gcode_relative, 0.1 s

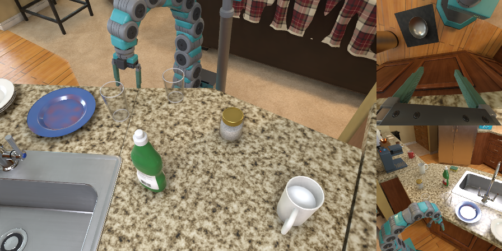R 386 -60 859, 16 -3 -99, -17 98 -6, 80. Camera 937 556 1570, -53 -34 -78, -50 87 -3

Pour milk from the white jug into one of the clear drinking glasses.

G91 G1 X-1.4 Y2.3 Z14.0 A-1.7 B-4.4 C4.7 S80.0
